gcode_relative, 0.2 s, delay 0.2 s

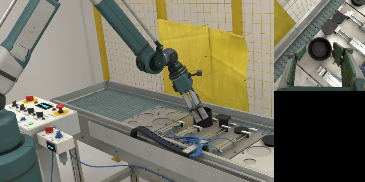R 480 -789 62, -5 -41 -91, -99 11 0, 110. Camera -1254 -676 753, 95 10 -31, 6 -99 -12

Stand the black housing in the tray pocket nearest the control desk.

G91 G1 X0.2 Y-0.5 Z-0.3 A0.0 B0.0 C0.0 S72.4
